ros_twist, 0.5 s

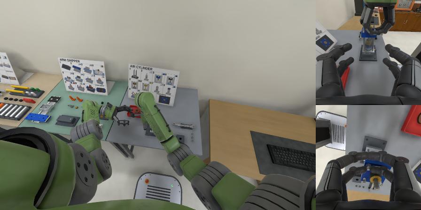R 431 123 149, 0 0 -100, 97 25 0, 0, tips 19 -5 128, 18 4 129, -18 11 132, -18 -12 131. L 461 258 160, 0 -97 -26, -100 0 0, 72, tips 18 44 147, 18 -44 147, -18 -43 147, -18 44 146. Base. Camera 105 12 830, 58 8 -81, 14 -99 0

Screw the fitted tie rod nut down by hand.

right_twist: {linear: {x: 0.000, y: 0.001, z: 0.000}, angular: {x: 0.00, y: 0.00, z: 0.00}}
right_gripper: {position: 0.014}
right_thumb: {thumb_x: 0.001, thumb_y: -0.051, thumb_z: 0.031}
right_index: {index_x: 0.000, index_y: 0.072, index_z: 0.049}
right_middle: {middle_x: 0.000, middle_y: 0.071, middle_z: 0.053}
right_ring: {ring_x: 0.000, ring_y: -0.072, ring_z: 0.053}
left_twist: {linear: {x: 0.000, y: 0.000, z: 0.000}, angular: {x: 0.00, y: 0.00, z: 0.00}}
left_gripper: {position: 0.072}
left_thumb: {thumb_x: 0.000, thumb_y: 0.000, thumb_z: 0.000}
left_index: {index_x: 0.000, index_y: 0.000, index_z: 0.000}
left_middle: {middle_x: 0.000, middle_y: 0.000, middle_z: 0.000}
left_ring: {ring_x: 0.000, ring_y: 0.000, ring_z: 0.000}
cmd_vel: {linear: {x: 0.000, y: 0.000}, angular: {z: 0.000}}
